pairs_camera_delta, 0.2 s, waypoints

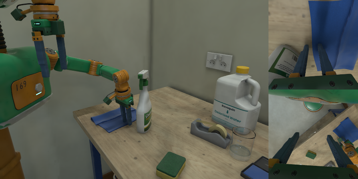R -235 -61 551, 2 94 35, 21 -35 92, 80. L -33 148 871, 10 87 48, -69 -29 66, 26. Camera 462, -2 -94 -35

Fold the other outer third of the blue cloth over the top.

R: position x=+0 y=+0 z=+0 rotation rx=+0.0 ry=+0.0 rz=-0.1 | L: position x=+0 y=+6 z=+2 rotation rx=-0.4 ry=+0.1 rz=-0.1
